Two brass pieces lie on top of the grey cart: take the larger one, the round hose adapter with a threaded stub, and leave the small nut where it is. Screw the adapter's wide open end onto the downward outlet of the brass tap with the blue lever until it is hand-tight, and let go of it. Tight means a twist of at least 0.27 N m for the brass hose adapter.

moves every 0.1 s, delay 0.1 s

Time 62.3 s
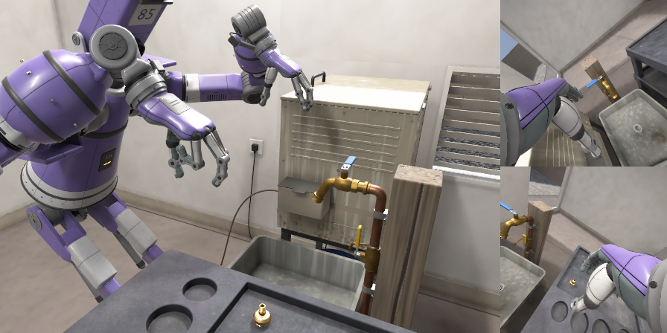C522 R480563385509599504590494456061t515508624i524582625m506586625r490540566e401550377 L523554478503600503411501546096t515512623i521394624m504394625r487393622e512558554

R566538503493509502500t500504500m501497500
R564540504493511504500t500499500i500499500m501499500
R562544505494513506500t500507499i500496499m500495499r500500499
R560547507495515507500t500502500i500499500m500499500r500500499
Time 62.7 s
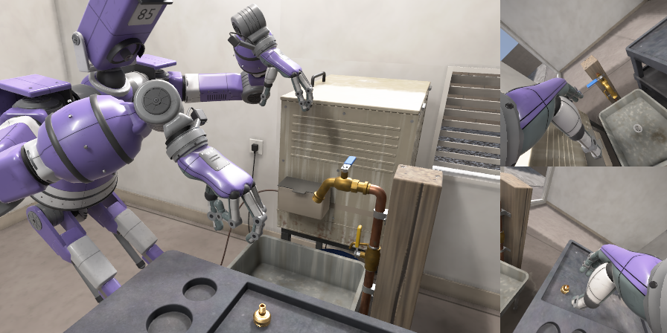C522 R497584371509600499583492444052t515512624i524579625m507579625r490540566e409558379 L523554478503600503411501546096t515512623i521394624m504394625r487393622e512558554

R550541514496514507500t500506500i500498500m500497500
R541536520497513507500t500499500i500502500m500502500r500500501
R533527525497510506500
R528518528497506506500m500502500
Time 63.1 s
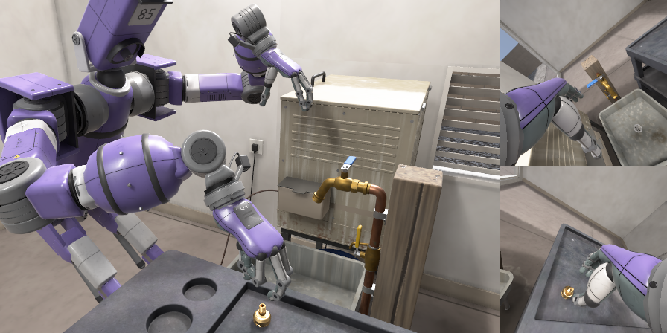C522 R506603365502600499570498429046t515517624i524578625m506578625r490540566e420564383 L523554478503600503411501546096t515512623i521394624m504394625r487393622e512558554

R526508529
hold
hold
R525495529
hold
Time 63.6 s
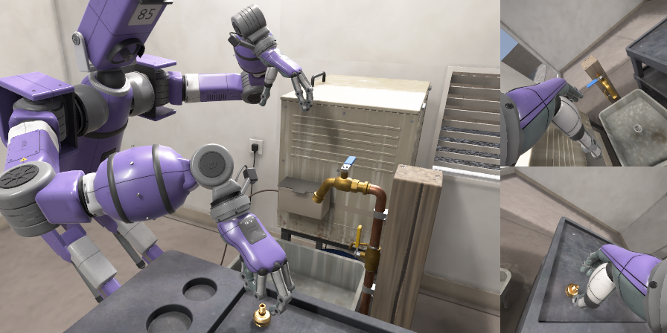C522 R507607365500600500568500427049t515515624i524579625m506579625r490540566e422566384 L523554478503600503411501546096t515512623i521394624m504394625r487393622e512558554

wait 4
R525504528
R524513528496501503500
R523516529
R524512529
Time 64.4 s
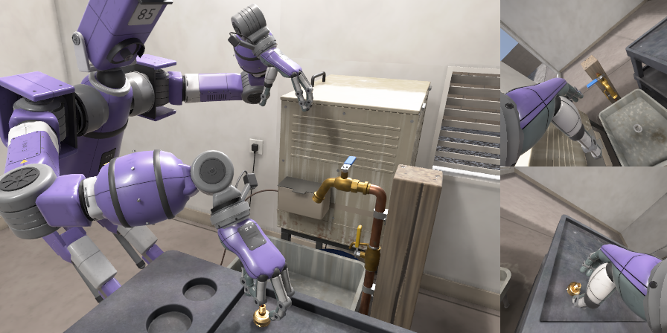C522 R507611365500600500568500426049t515515624i524579625m506579625r490540566e422568384 L523554478503600503411501546096t515512623i521394624m504394625r487393622e512558554

R524508528
R524505527
R523502527
R523499527t500503500i500498500m500498500
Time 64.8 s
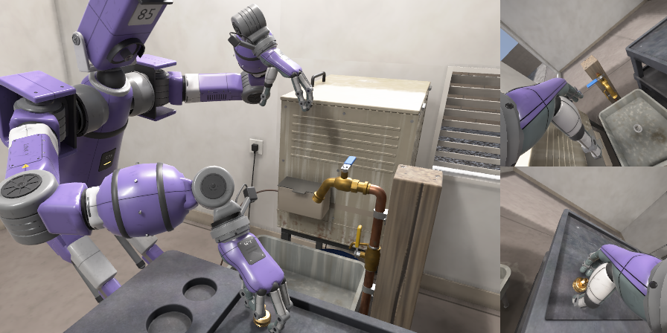C522 R506617365500600500567500426049t515515624i524579625m506579625r490540566e421571384 L523554478503600503411501546096t515512623i521394624m504394625r487393622e512558554

R524497527t500505500i500496500m500495500
Ri500496500
Ri500496500m500495500
Rt500504500i500496500m500495500
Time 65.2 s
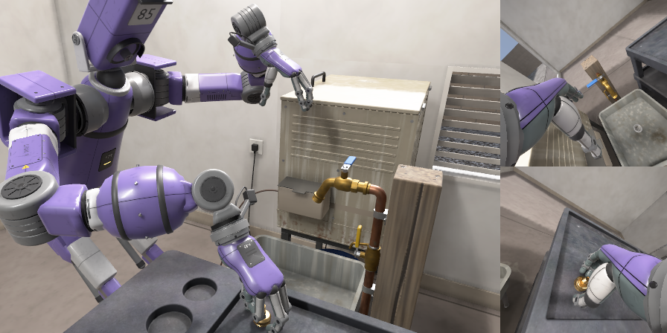C522 R506618365500600500567500426043t515517624i524576625m506575625r490540566e421571384 L523554478503600503411501546096t515512623i521394624m504394625r487393622e512558554

Rt500504500i500496500m500495500
Rt500505500i500496500m500495500
Ri500496500m500495500
Rt500505500i500497500m500495500
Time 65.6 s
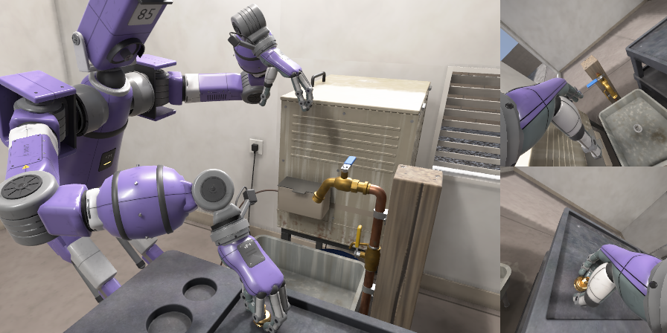C522 R506618365500600500567500426036t515519624i524571625m506569625r490540566e421571384 L523554478503600503411501546096t515512623i521394624m504394625r487393622e512558554

Rt500505500i500496500m500495500
Rt500506500m500495500
Rt500506500i500496500m500495500
Rt500502500i500496501m500500499
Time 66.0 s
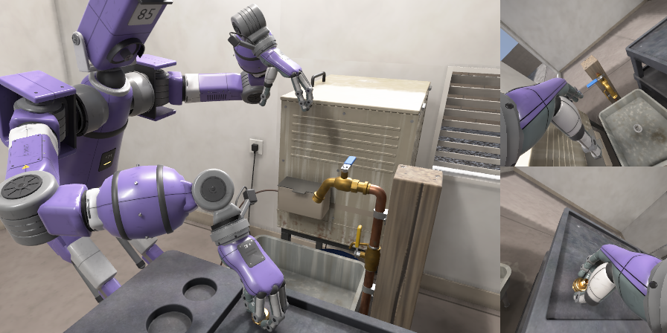C522 R506618365500600500567500426028t515521625i524566625m506563625r490540566e421571384 L523554478503600503411501546096t515512623i521394624m504394625r487393622e512558554

Rm500501499
Ri500495500
Rt500507499i500498499m500498500r500500499
Rt501512498i499497498m500496499r500500498
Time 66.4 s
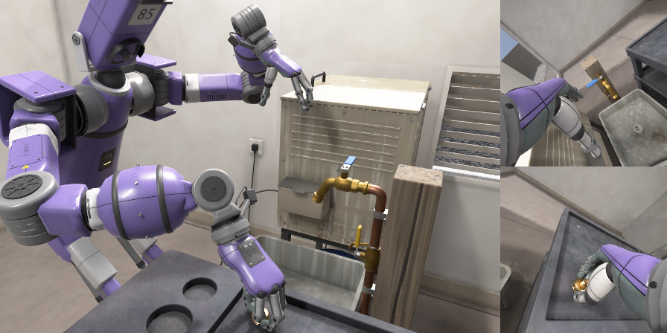C522 R507618365500600500567500426027t515521625i524563626m506563625r490540566e421571384 L523554478503600503411501546096t515512623i521394624m504394625r487393622e512558554

R523497527t501515497i499496498m500495498r500500497
Rt501513497r500500497
R524495527i499494499r500500497
Rm499495499r500500497
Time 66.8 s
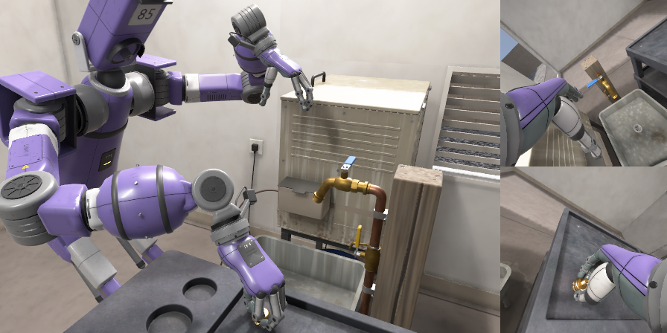C522 R506618365500600500567500426024t515524625i524563625m507562625r490540563e421571384 L523554478503600503411501546096t515512623i521394624m504394625r487393622e512558554

Rr500500497
hold
Rt501511498i499494498r500501497
R524495527
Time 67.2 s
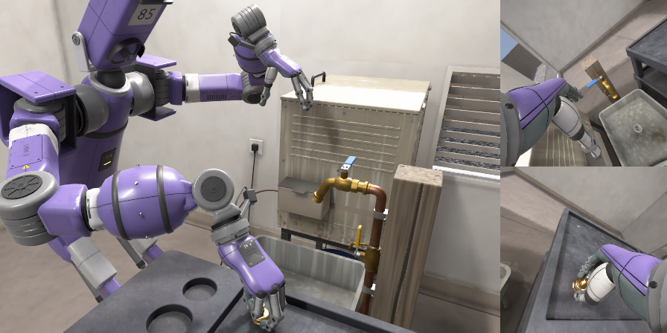C522 R506618365500600500567499426024t515524624i524563626m506562625r490540560e421571384 L523554478503600503411501546096t515512623i521394624m504394625r487393622e512558554

R524494526
R525493526m500495498r500501498
R525490527
R524487528
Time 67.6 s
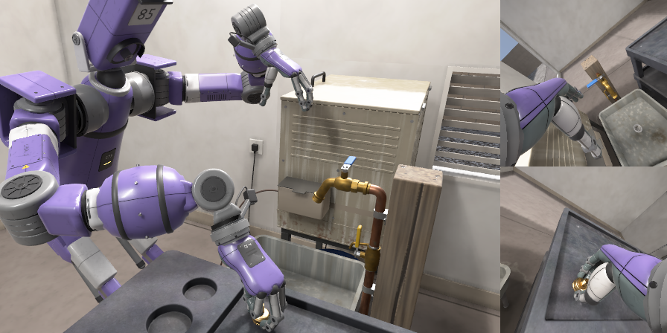C522 R507618365500600500567500426024t515524624i524563626m506562625r490542557e421571385 L523554478503600503411501546096t515512623i521394624m504394625r487393622e512558554

R524483528
R524480528
R525478528
R525478529
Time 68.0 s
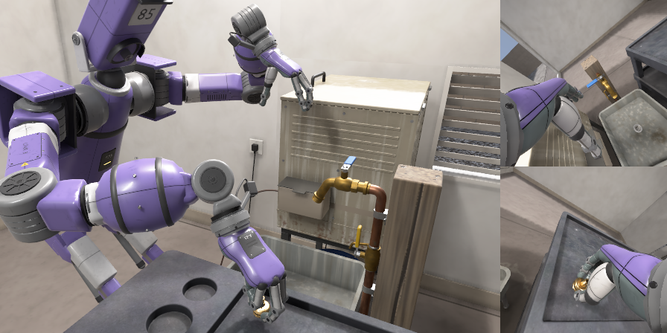C522 R507613365500600499567499426024t515524624i524563626m506562625r490542556e422569384 L523554478503600503411501546096t515512623i521394624m504394625r487393622e512558554

R525479529
R525482529
R525488528
hold
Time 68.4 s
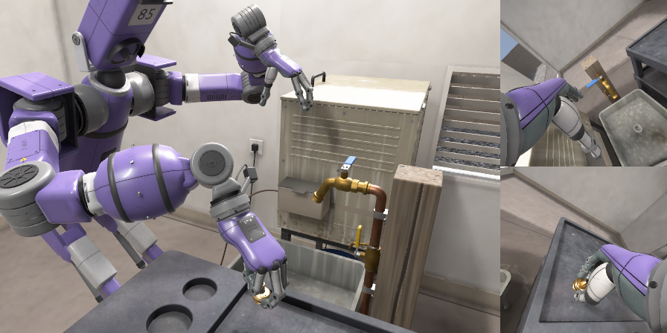C522 R507607365500600499567499426024t515524624i524563626m506562625r490542556e422566384 L523554478503600503411501546096t515512623i521394624m504394625r487393622e512558554

hold
hold
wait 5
R521491537498496498500
R516486546500492493500t500511498m500494497r500501500
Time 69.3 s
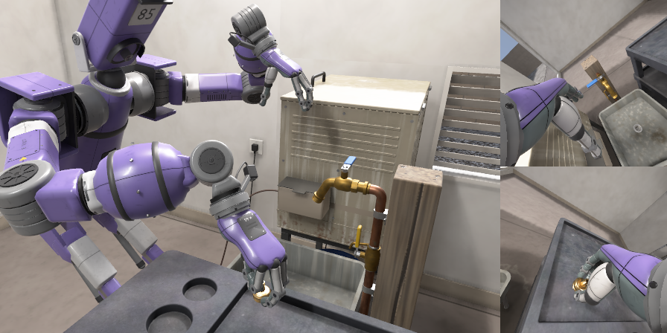C522 R507606365501600500568499427024t515524624i524563626m506562625r490542556e422566384 L523554478503600503411501546096t515512623i521394624m504394625r487393622e512558554

R510483556502487488500
R507482565504482484500
R505484571505480483500
R505485573507480484500
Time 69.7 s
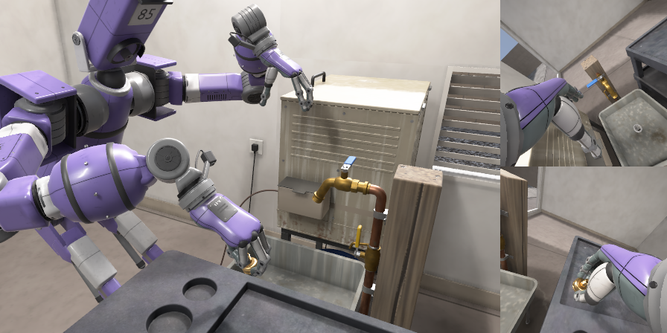C522 R500600378525596511580486442024t514523625i524562625m506561625r490543556e406568379 L523554478503600503411501546096t515512623i521394624m504394625r487393622e512558554

R507487575509479484500
R508488575510479484500
R510490575511481484500
R511491576514483485500
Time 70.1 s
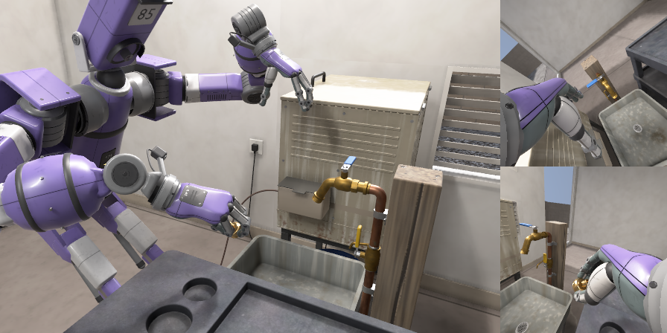C522 R494596396542584534588471461024t514523625i524562625m506561625r490543556e387569378 L523554478503600503411501546096t515512623i521394624m504394625r487393622e512558554

R510493578517485486500
R510495578519487487500
R510496579521488490500
R510497580523489493500
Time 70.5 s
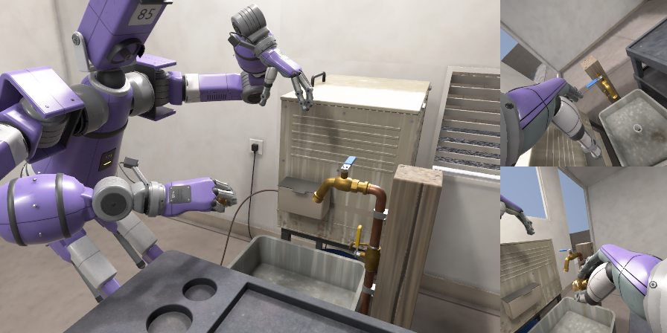C522 R487592418550557565586458471024t514523625i524562625m506561625r490543556e378570379 L523554478503600503411501546096t515512623i521394624m504394625r487393622e512558554

R511497578525490496500
R513498574525491499500e509523504
R516500570526492501500e512529507
R520502566526493502500
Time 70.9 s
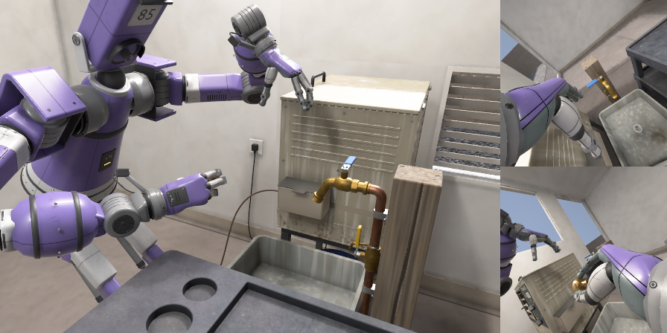C522 R479589441543515589586462465024t514523625i524562625m506561625r490543556e380576380 L523554478503600503411501546096t515512623i521394624m504394625r487393622e512558554

R524504561526495504500
R528508555526496506500
R535511547526498507500
R541516543526501508500
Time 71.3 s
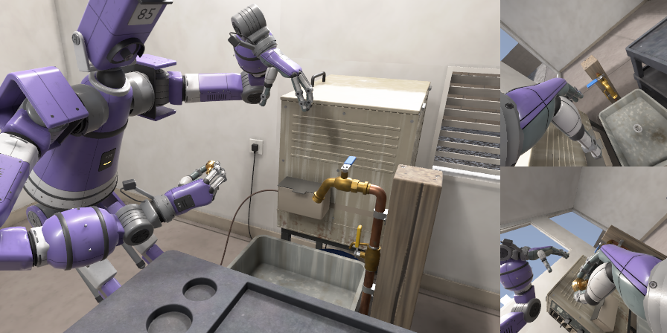C522 R478588452536479591589478460024t514523625i524562625m506561625r490543556e386590385 L523554478503600503411501546096t515512623i521394624m504394625r487393622e512558554

R549523539525503509500
R555529535525504510500
R562535531524506510500e528535534
R568540529523507511500
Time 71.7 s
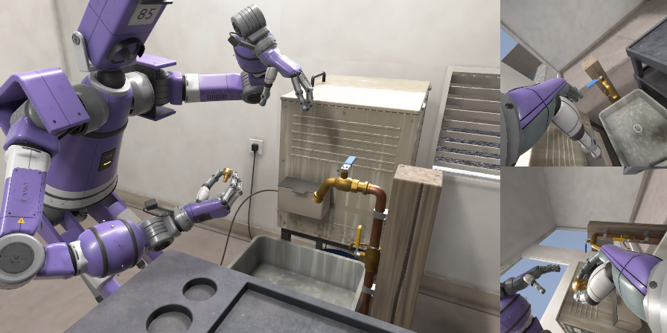C522 R490596455542441569588509453024t514523625i524562625m506561625r490543556e395607397 L523554478503600503411501546096t515512623i521394624m504394625r487393622e512558554

R571543527522508510500
R572544524521508509500
R573540522519508508500
R575537521519508506500
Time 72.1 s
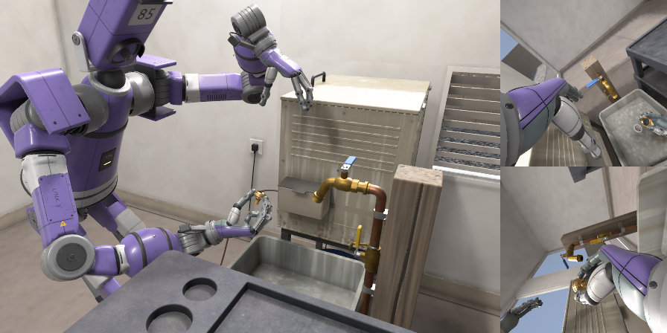C522 R510611454553424538581534453023t514523625i524562625m506561624r490543556e410620415 L523554478503600503411501546096t515512623i521394624m504394625r487393622e512558554

R573531520519508503500i499494498m500497499
R571525518519508500500
R564516518517507497500e550484548
R555507520514506495500e548475544
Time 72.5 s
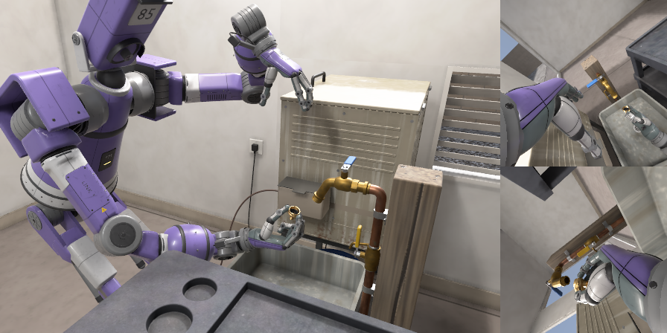C522 R529619450554416509578546458022t513524624i524563625m506560624r490543556e429621437 L523554478503600503411501546096t515512623i521394624m504394625r487393622e512558554

R545500521509505494500e539474538
R536497523505504495500e527479532
R530500524501502498500t503511498e515486522
R526505525
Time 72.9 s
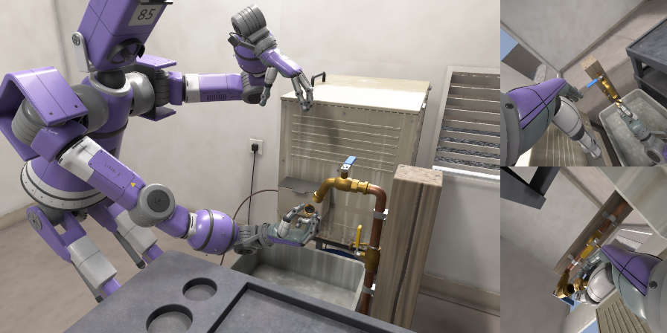C522 R539616448540409486582542461022t513524624i524563625m506560624r490543556e446611454 L523554478503600503411501546096t515512623i521394624m504394625r487393622e512558554

hold
R523510526497501504500
hold
hold
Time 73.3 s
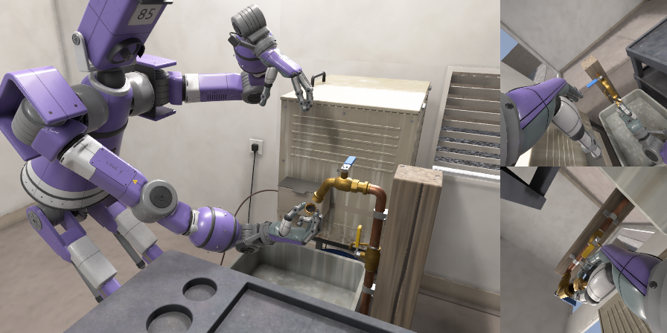C522 R539615447540409485582542461022t515524625i524563625m506560624r490543556e447609456 L523554478503600503411501546096t515512623i521394624m504394625r487393622e512558554

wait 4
R523509526
R523508525494502506500
R522508525492505508500e497503488
R522508525490508511500e498502485
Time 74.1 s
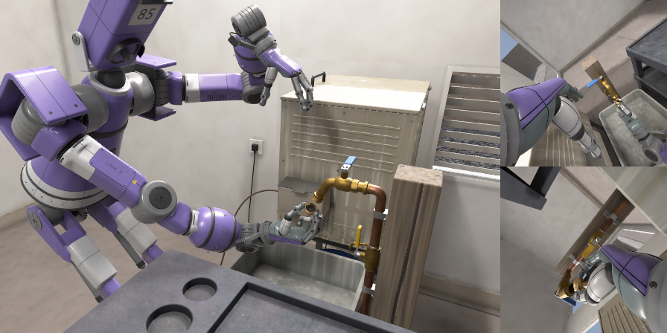C522 R539615447541410486581543460022t515524625i524563625m506560624r490543556e447610455 L523554478503600503411501546096t515512623i521394624m504394625r487393622e512558554

R522508526488510514500e497502485
R522507525487512515500e497501486
R522506525487512515500e498500490
R522507525487511515500e499500493
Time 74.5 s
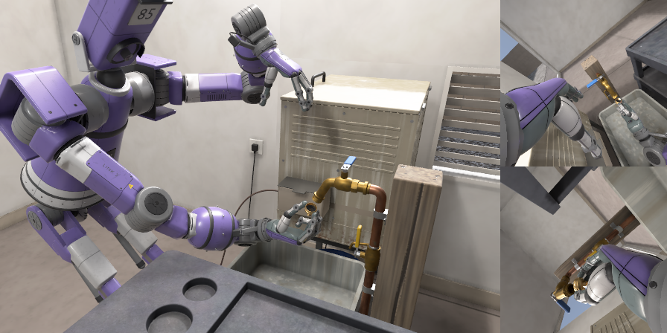C522 R539615447552415489567549444022t515524625i524563625m506560624r490543556e446611449 L523554478503600503411501546096t515512623i521394624m504394625r487393622e512558554

R522507526488511515500e501497495
R522506526487512515500e502498497
R522506526487512515500e501499500
R522506526487512515500e501500502
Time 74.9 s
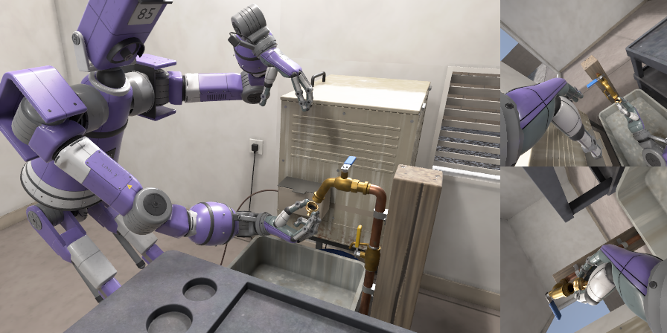C522 R539614446565425489547550427022t515524625i524563625m506560624r490543556e446610446 L523554478503600503411501546096t515512623i521394624m504394625r487393622e512558554

R522506527488512514500e504497502
R522507527488512515500e506494503
R522506527488511514500
R523506527489509512500
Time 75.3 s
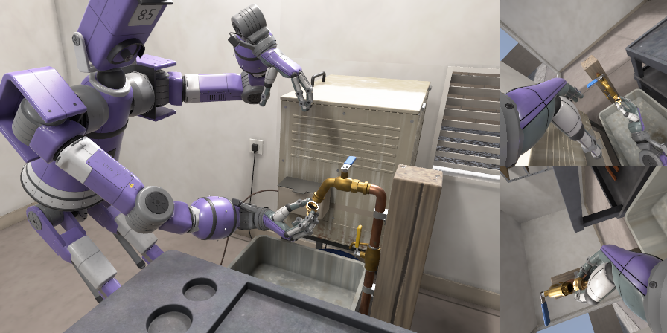C522 R539613446574434486526547416022t515524625i524563625m506560624r490543556e447609447 L523554478503600503411501546096t515512623i521394624m504394625r487393622e512558554

R523508527491506510500
R523508527494503507500
hold
hold
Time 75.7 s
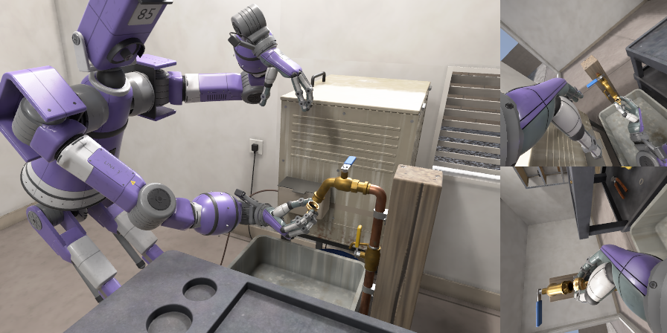C522 R538613446580443483510541410022t515524625i524563625m506560624r490543556e448608449 L523554478503600503411501546096t515512623i521394624m504394625r487393622e512558554

R524509527496500503500
hold
hold
hold
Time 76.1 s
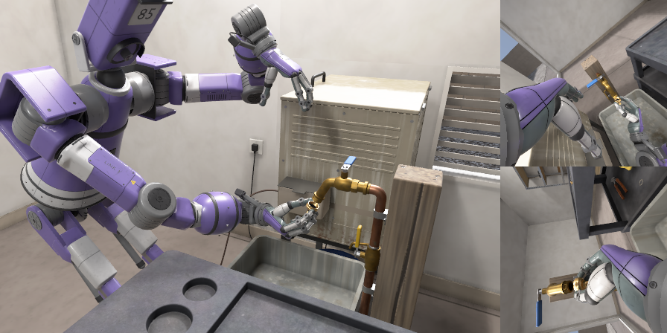C522 R539613446580443483510541409022t515524625i524563625m506560624r490543556e448608449 L523554478503600503411501546096t515512623i521394624m504394625r487393622e512558554

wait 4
R524506526495499506500
R525503525494498509500
R526502525
R526503526t501511498i499492498
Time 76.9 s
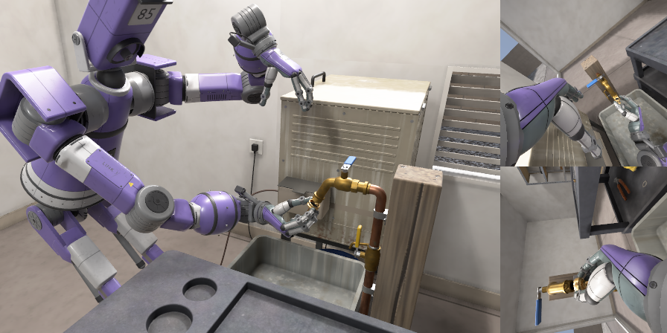C522 R539611446583446485510540409022t515524625i524563625m506560624r490543556e448608446 L523554478503600503411501546096t515512623i521394624m504394625r487393622e512558554

R526503527
R526504526
R526505526
R526506526496499503500
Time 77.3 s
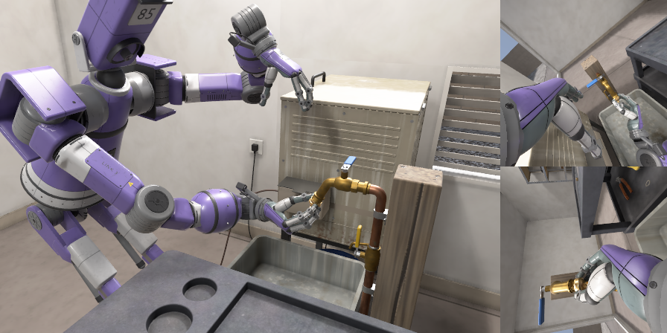C522 R540609445583446485510540409022t514524625i524563626m506560624r490543556e448608444 L523554478503600503411501546096t515512623i521394624m504394625r487393622e512558554

R526506526498494502500
R525508527501487501500
R525509526505480500500
R525509526507475499500
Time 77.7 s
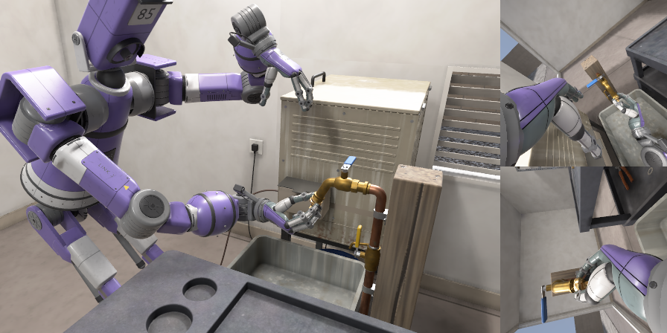C522 R540608445583445494523544413022t514524625i524563626m506560624r490543556e446608439 L523554478503600503411501546096t515512623i521394624m504394625r487393622e512558554

R526509526506475498500
R526509526505477498500
R525509527502486501500
R525508528498495503500
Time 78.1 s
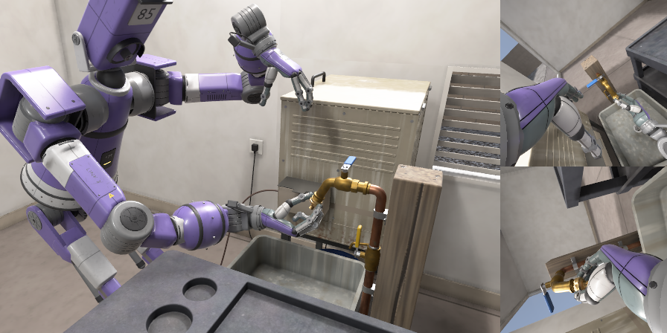C522 R541608445578439512551552431022t514524625i524563626m506561624r490543556e441607425 L523554478503600503411501546096t515512623i521394624m504394625r487393622e512558554

hold
hold
R524509527t503510497i498492497m501497499
hold
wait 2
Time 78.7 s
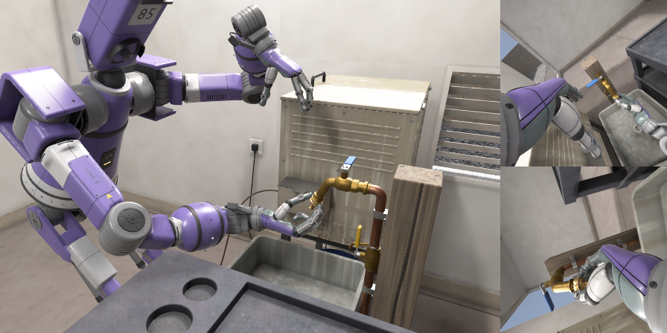C522 R541608445578438514554553435022t515525624i524563625m507561624r490543556e440607423 L523554478503600503411501546096t515512623i521394624m504394625r487393622e512558554

hold
R525509528501496499500
R527509529506492493500
R528509530509490490500
R528509530511488489500
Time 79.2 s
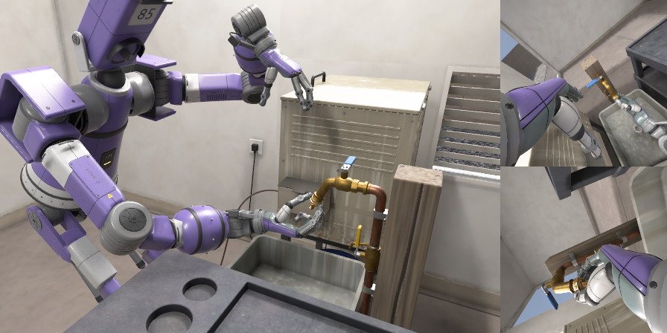C522 R541609445570430513564553444023t516524624i524563625m507560624r490543556e440607424 L523554478503600503411501546096t515512623i521394624m504394625r487393622e512558554

R527508530514486490500t500511499m500499501
R528508530516483490500
R527507530517481491500
R527507530518480492500
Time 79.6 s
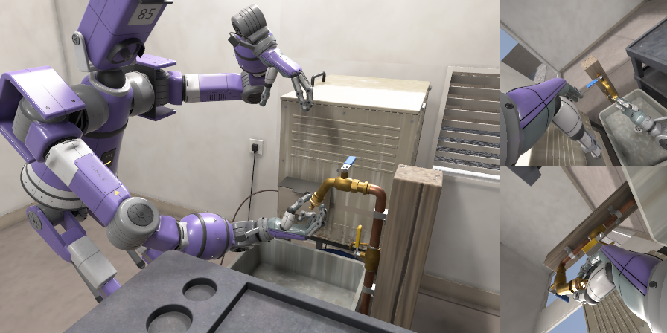C522 R541609446554416507582550471023t516523625i524563625m507560623r490543556e443607428 L523554478503600503411501546096t515512623i521394624m504394625r487393622e512558554

R527506530519477493500
R526506531520474494500t500512497
R524510529520473497500
R523510529519473498500
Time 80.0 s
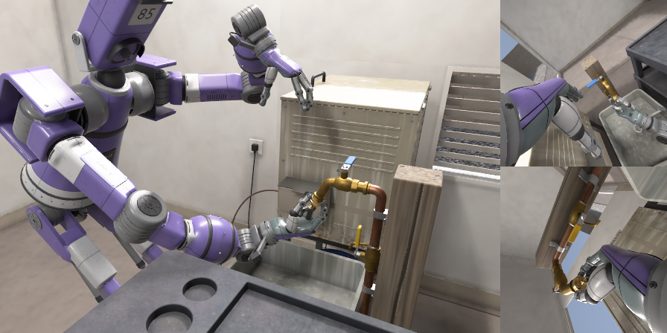C522 R542607446539408493591538516022t514525625i524563625m507561625r490543556e447605432 L523554478503600503411501546096t515512623i521394624m504394625r487393622e512558554

R523510529516474499500t502510498m500497499
R523510529512476500500
R523510528506483501500
R523511528502489502500
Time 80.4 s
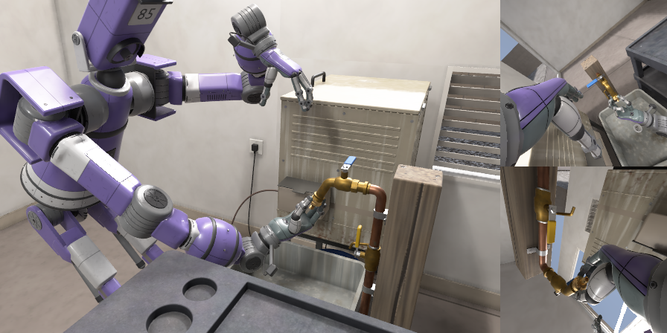C522 R541607447537409482579521558021t513525624i524563625m507560625r490543556e449603434 L523554478503600503411501546096t515512623i521394624m504394625r487393622e512558554

R524511528499494503500
R524511528497498503500t504510498
hold
hold
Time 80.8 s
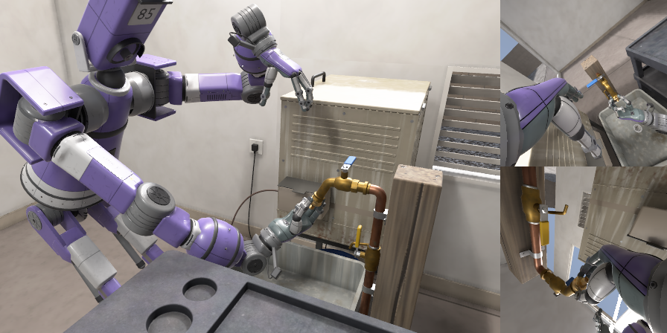C522 R541607447538409481572516567022t514524625i523562625m507560625r490543556e450603436 L523554478503600503411501546096t515512623i521394624m504394625r487393622e512558554

R524510527
hold
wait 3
R524511528
hold
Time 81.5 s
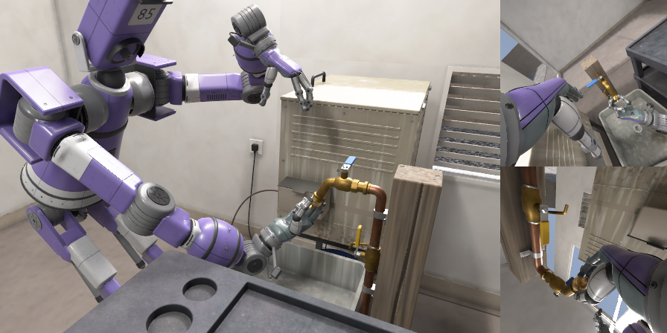C522 R541607447538409481572516567022t514524625i523562625m507560625r490543556e450603436 L523554478503600503411501546096t515512623i521394624m504394625r487393622e512558554

R523512528
R523513527
R523513527
hold
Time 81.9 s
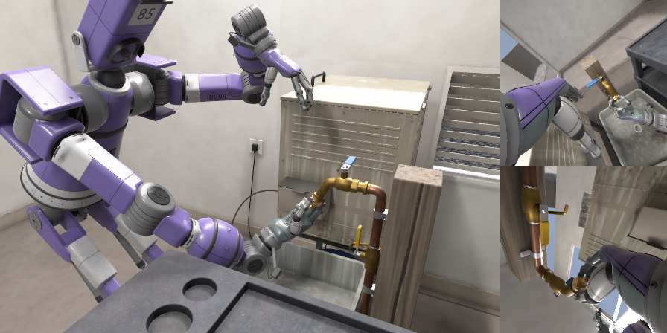C522 R541607447538409481573516567022t514524625i523562625m507560625r490543556e450603436 L523554478503600503411501546096t515512623i521394624m504394625r487393622e512558554

hold
R524510527
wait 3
Rt504511498m499498499
Rt502506499i499497499m500499499
Rt499500500i500499500m501500500
Rt500499500i500501500m501501500
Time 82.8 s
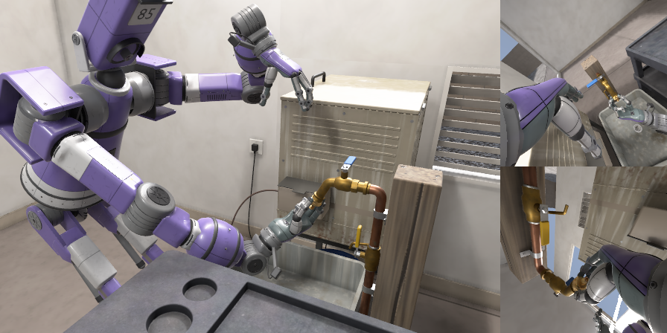C522 R541607447538409481572516567023t514524625i523563625m507560625r490543556e450603436 L523554478503600503411501546096t515512623i521394624m504394625r487393622e512558554

Rt500498500i500502500m500502500
Rt501498500i500502500m500502500
Rt501498500i500503500m500503500
Rt501494499i500508500m500512500r500499504
Ri500510500m499513500r500499505
Rt500498500r500499505
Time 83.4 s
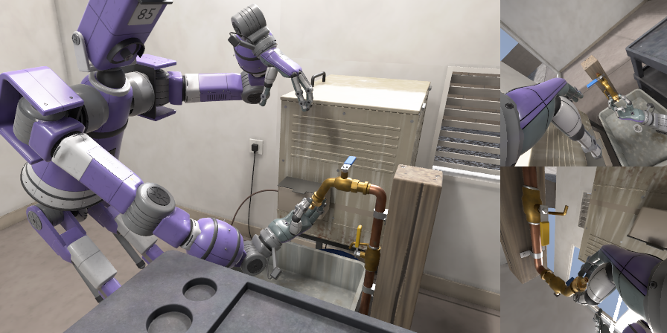C522 R541607447538409481572516567033t515520625i523568625m507566625r490543557e450603436 L523554478503600503411501546096t515512623i521394624m504394625r487393622e512558554

Rr500499505
Rr500499504
Rr500499503
R524510527492510505500r500499502
